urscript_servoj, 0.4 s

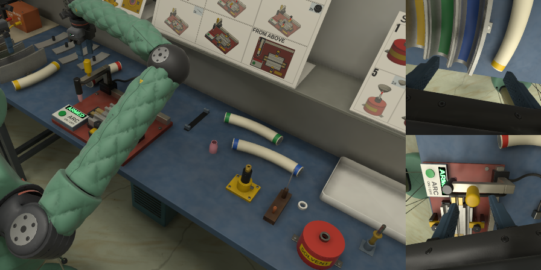R joints 124 6 -95 92 -57 88 -24, 618 235 251, 0 0 -100, 95 31 0, 52. L joints -54 86 81 114 99 -116 23, 507 651 167, 0 0 -100, 0 -100 0, 110. Torso joints 472. Camera -112 -808 992, 62 40 -68, 60 -79 8
servoj([2.1590, 0.1098, -1.6578, 1.6058, -0.9977, 1.5339, -0.4243]) # right
rq_move(135) # right
servoj([-0.9390, 1.5040, 1.4216, 1.9940, 1.7364, -2.0214, 0.3965]) # left
rq_move(0) # left
set_torso([0.472])

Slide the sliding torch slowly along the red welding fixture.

servoj([2.1366, 0.1119, -1.6762, 1.6375, -1.0219, 1.5006, -0.4078]) # right
